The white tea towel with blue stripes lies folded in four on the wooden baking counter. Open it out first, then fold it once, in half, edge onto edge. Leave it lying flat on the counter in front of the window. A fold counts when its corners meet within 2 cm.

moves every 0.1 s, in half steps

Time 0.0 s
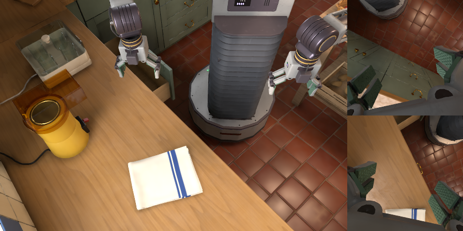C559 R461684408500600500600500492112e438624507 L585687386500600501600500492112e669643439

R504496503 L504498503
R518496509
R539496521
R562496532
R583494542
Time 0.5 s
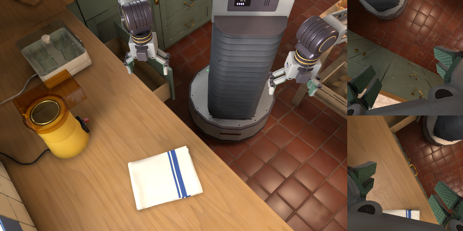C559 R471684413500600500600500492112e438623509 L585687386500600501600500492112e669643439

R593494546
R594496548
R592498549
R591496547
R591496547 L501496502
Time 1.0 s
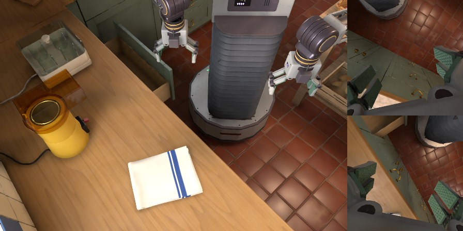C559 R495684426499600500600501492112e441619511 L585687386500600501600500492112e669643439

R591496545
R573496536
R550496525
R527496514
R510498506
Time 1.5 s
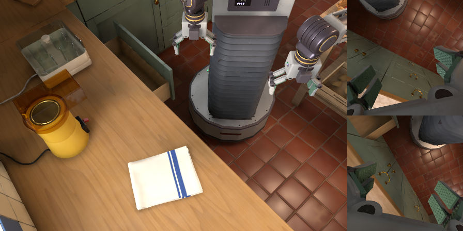C559 R509683433499600500600501492112e445613510 L585687386500600501600500492112e669642439

R502498504
hold
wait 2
R504496503
R504494503
R504494503
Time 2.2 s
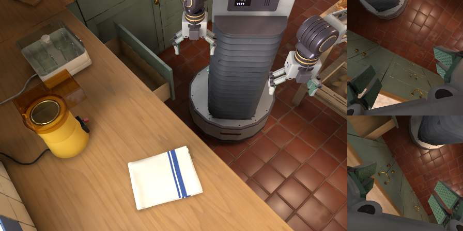C559 R509683433500600501600500492112e445613510 L585687386500600501600500492112e669642439

hold
hold
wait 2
R499496503497500499500
R498496501
R496496497498500496500
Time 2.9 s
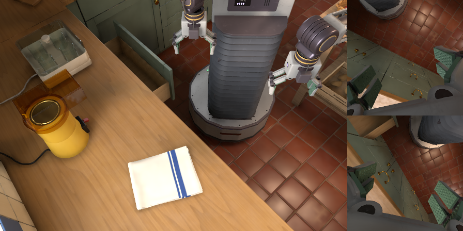C559 R509683433501600499600499492112e445614510 L585687386500600501600500492112e669642439

R496494495498498496500e498500501
R493494495496498495500e500498504
R490494494494500496500e497500508
R488494493496500495500e495504509
R487492491495498494500e495504509
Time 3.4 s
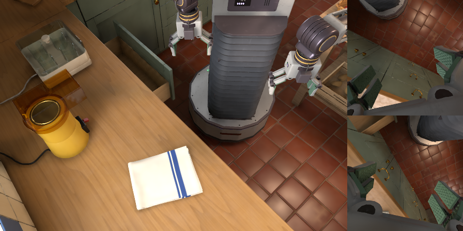C559 R506682430506600496600494493112e443615513 L585687386500600501600500492112e669642439

R486492489492498493500e494506512
R485490487492498493500e493506512
R482490486489498492500e494506514
R480490485489498492500e492506515
R479490484489498492500e490510516
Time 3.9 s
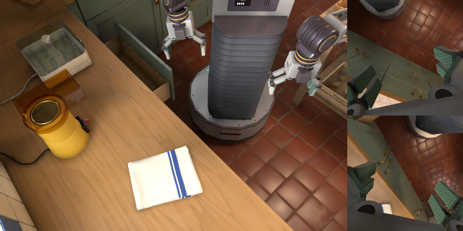C559 R501680426514598488599485496112e440617519 L585687386500600501600500492112e669642439

R478490482487498491500e491512518
R476490483487498491500e490512520
R474488483486496489500e489512519
R473488482484496490500e489514519
R471488481482498491500e489516519
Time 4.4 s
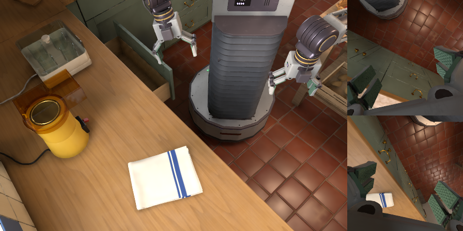C559 R493678420524594475597475502112e437621525 L585687386500600501600500492112e669642439

R470490479482498491500e489520519
R470488479482496491500e488520517
R470490479480496490500e488522517
R469488477478496491500e486526518
R467490478478496491500e487528515
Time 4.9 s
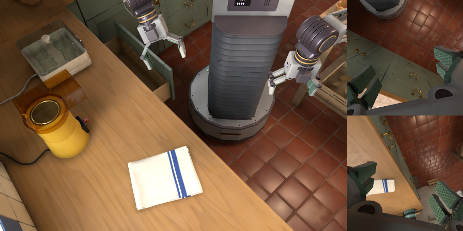C559 R484676413535585460594467511112e433629532 L585687386500600501600500492112e669642439

R467490478479496493500e487528515
R469492477477496493500e488530512
R471494476475496494500e488530512
R470494474474496492500e487534511
R470494474475496494500e486538507
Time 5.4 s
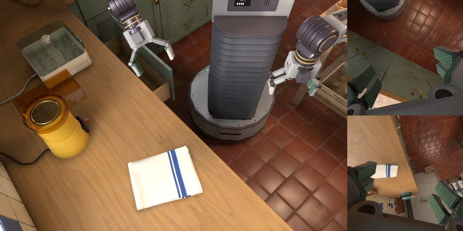C559 R475675406543571444590464523112e429638537 L585687386500600501600500492112e669643439

R471496476473496495500e487542504
R474498475474498497500
R478500473474498497500
R480500472473498500500
R482502471473498500500
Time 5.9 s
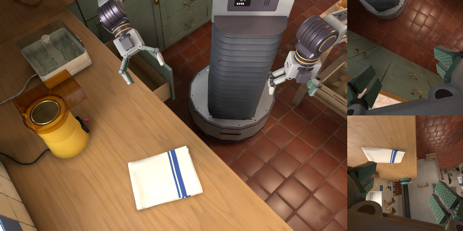C559 R468675397546554429589469534112e426648538 L585687386500600501600500492112e669643439

R486504471474498501500e489550490
R488504470472498502500e489552487
R492504469473498504500e491546486
R496506469475500503500e493544477
R500506469476500505500e494542474
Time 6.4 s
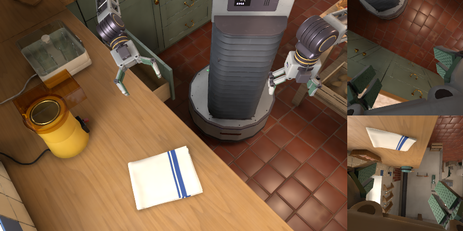C559 R465677388547536419588480542112e424660535 L585687386500600501600500492112e669643439

R504506467475500508500e495538471
R508508465475500508500e497538470
R510508466478500509500
R513506467478500509500
R518504467478502510500e499530465
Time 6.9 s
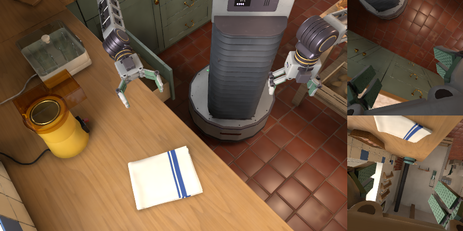C559 R467680378545521413589497545112e423669528 L585687385500600501600500492112e669643439

R521506465479502512500e501524462 Le495498498
R524504466478502515500e502522459
R530504461476500516500e503524452
R534502459477500518500e504516449
R533502467482502518500
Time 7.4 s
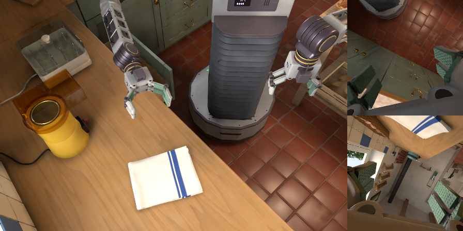C559 R473682368542511410589517543112e424673519 L585687385500600501600500492112e669642439

R530502470482504518500
R532502474482502518500
R532498474484502517500
R532498474485502519500
R533496475485504520500e509490458
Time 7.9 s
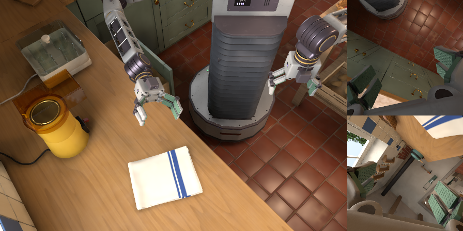C559 R481683360539503408584538537112e426675509 L585687386500600501600500492112e669642439

R532498478485504520500e510492460
R533494477484504521500e511496459
R533494480485504520500
R529494482487504519500
R527494483488502521500
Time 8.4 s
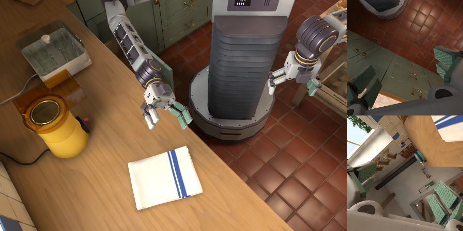C559 R489683354536498407577558528112e428673500 L585687386500600501600500492112e669642439

R526492485488502521500
R523490487487504519500e511484468
R521492488489504519500e510480471
R522490490489504519500e512486470
R520490490489504519500e511490472
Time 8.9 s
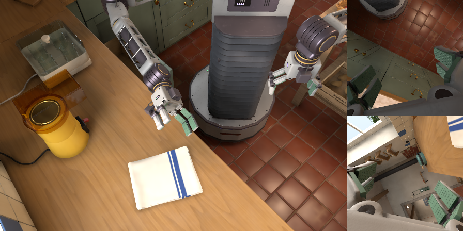C559 R494682349533494406565574518112e431669493 L585687385500600501600500492112e669642439

R516488492490504516500e512486474 Le497500499
R514492493492504515500e510486480
R513492494492504515500e510490480
R513490494492502515500e509488482
R511490495492502515500e512486479
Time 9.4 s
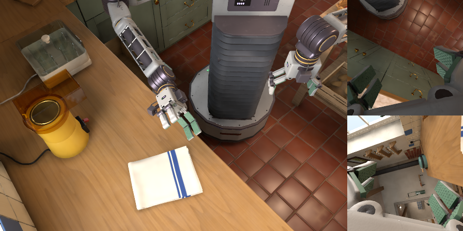C559 R497680347532491406554584510112e433665489 L585687385500600501600500492112e669642439

R509492496493504512500e508488485
R509490496494504510500e508494485
R505488497495502509500e507490488
R506496499495502509500e507494488
R506492499495502507500
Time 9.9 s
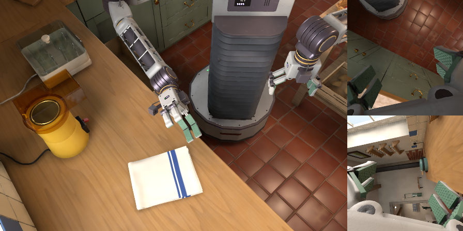C559 R498679345530488405546589504112e434662487 L585687386500600501600500492112e669642439

R506494499498500505500
R504494500500500504500
R504494503499502503500
hold
R504496503498500501500
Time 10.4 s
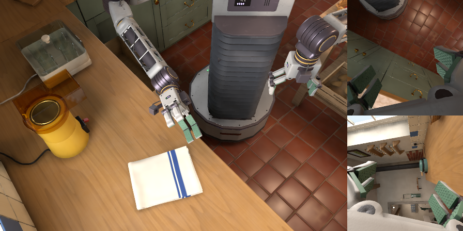C559 R499678345530488405544590503112e435662486 L585687386500600501600500492112e669642439

hold
hold
R519482498492492511500
R539468493485482520496
R542464491483480524500e515500475
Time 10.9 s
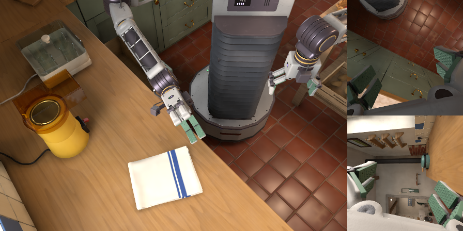C559 R504674344539485409534594499109e436663484 L585687386500600501600500492112e669642439

R539462493481482525495e517490474
R539460494479482526500e518488473
R540462496479482526500e520484473
R542466500480482527500e525474468
R541470502480482527496
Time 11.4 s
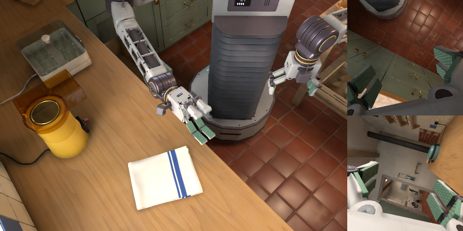C559 R514665342558480421512598484105e440658479 L585687385500600501600500492112e669642439

R541478502481480529500
R542484504483480530500
R540488505486480531500
R538496506487480533496
R535504508490480534500
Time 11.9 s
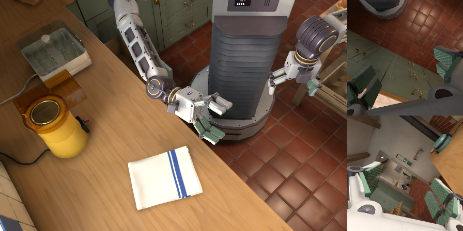C559 R524663342576489436488595470098e447648473 L585687385500600501600500492112e669642439

R533512509492480535500e533472475
R528518508496480538500e531480476
R520526506499482540496e531482476
R511534504501484544500e532480478
R504540505504486545500e533478477
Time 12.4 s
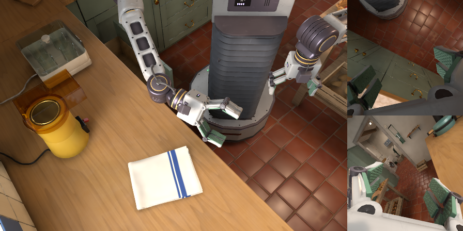C559 R529671343584518450460584464095e453641468 L585687385500600501600500492112e669642439

R492546502506488546500e536478478
R481548498508492549496e538478477
R467548496512498552500e537478480
R453550494514502553500e537482480
R436544491515508555500e537484480
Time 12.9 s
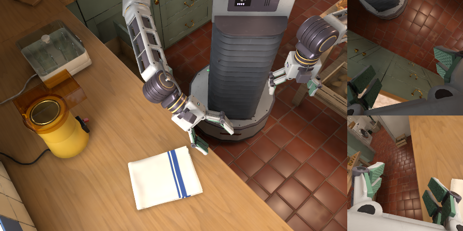C559 R520685342568560457427561469091e461634465 L585687386500600501600500492112e669642439

R421540489514514557497e537484480
R407528487513520560500e538484482
R394518487513526560500e540486481
R381504493515532559500e549476481
R374490501516536561500e554476483
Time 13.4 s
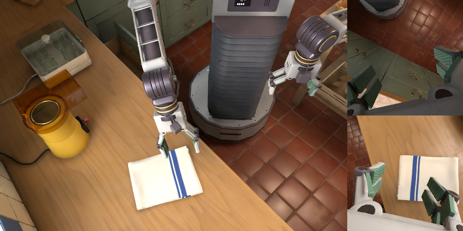C559 R491692338516590459401516496088e470628462 L585687385500600501600500492112e669642439

R404502490509530547500e541512469
R457540465504514522497e529568449
R491568449e526602439
R498574445e539604439
R500562458e545590450
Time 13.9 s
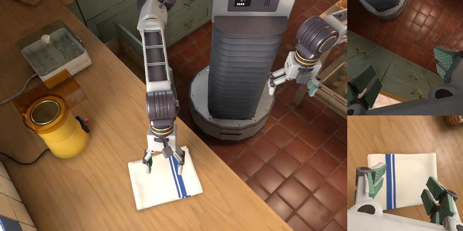C559 R481705327498592462400500506085e478642452 L585687385500600501600500492112e669642439

R504544471e542574467
R503524488e531552476
hold
hold
L501498502
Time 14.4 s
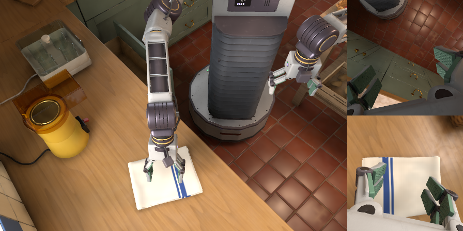C559 R481709324498592461400500505085e482651448 L585687386500600501600500492112e669642440

hold
hold
hold
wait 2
R501508506
R501520506
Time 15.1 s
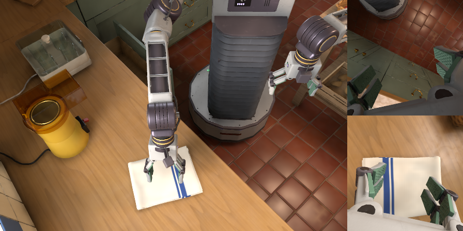C559 R482710323498592461400500505085e482651447 L585687386500600501600500492112e669642440

R501526506e504530494
R501522506e505530491
R501522506e507528492
R503522505
R503522505
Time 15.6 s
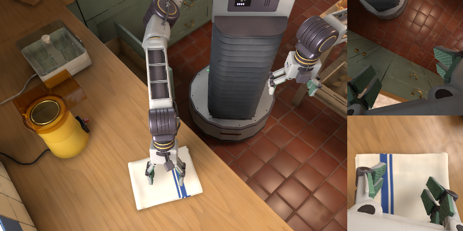C559 R481718324498592461400500505085e480655447 L585687386500600501600500492112e669642439

R503516505
hold
R501500506
hold
hold
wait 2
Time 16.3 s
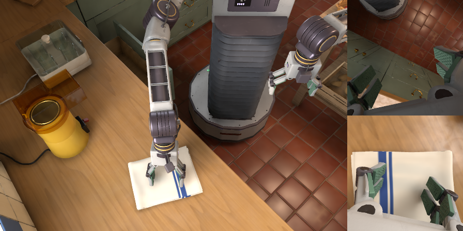C559 R481720324498592461400500505085e480656447 L585687385500600501600500492112e669642440

R502500504
R502502504
R503502505
hold
hold
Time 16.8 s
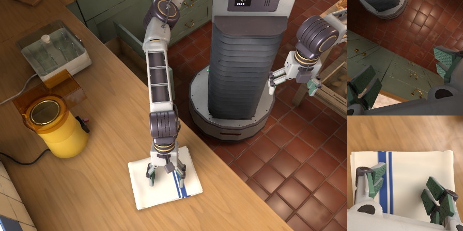C559 R481721324498592461400500505085e480657447 L585687386500600501600500492112e669642439

R500502504
R503506505
R503506505
hold
hold
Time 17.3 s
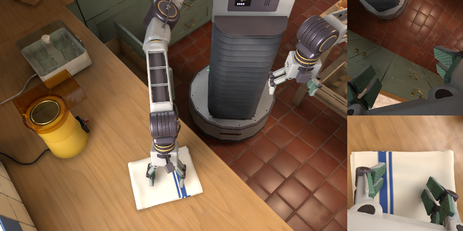C559 R482721324498592461400501505085e481657447 L585687386500600501600500492112e669642439

R498504523501494502500 L484502490500476504492
R497504544501486502500 L468508480499452507482
R492504557500480500500 L458512473498440510500
R492504566500476500500 L456512472496436511480
R493504572500474500500 L455512471496432511500
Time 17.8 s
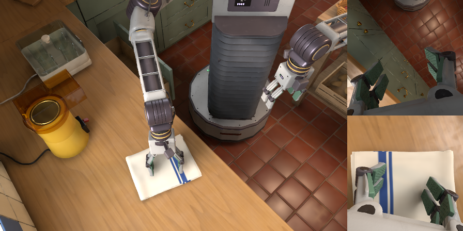C559 R481721336504592461401500490085e465650456 L575690379493600498592507539085e664643437

R494504576501474502500 L454512469497428512489
R494502576503472501500e446488548 L453514467497428512500
R494502576503472501500 L455514466497426512488
R495502569503476501500 L455512466498428514500
R496502557503480501500 L454512469502430517488
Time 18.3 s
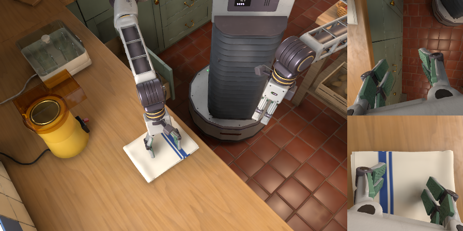C559 R479721354513592463405500467085e449647471 L562694370486599490545515588064e654644435

R499502538501486502500 L454514469504428518500
R500502518 L455514466506428522489e459508493
L455514466505430524500
L455512466505430524489
R502502504500498500500 L454514469507430523500
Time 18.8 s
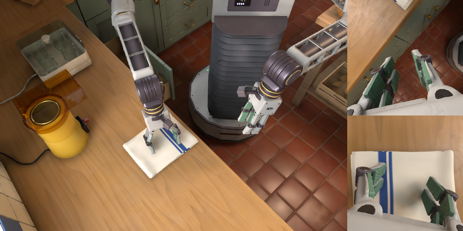C559 R479721357515592464407500463085e446647474 L549699360476596484478511597038e644646433

L454512469507430523492
L459510471505436520500
L466508476503448516500
L479504484502464513500
hold
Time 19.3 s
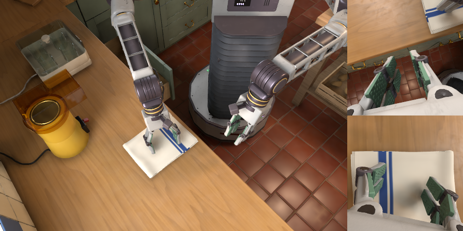C559 R479721357515592463407501463085e445647474 L540702353472593476435500576032e635649432

hold
hold
hold
hold
L503494505
hold
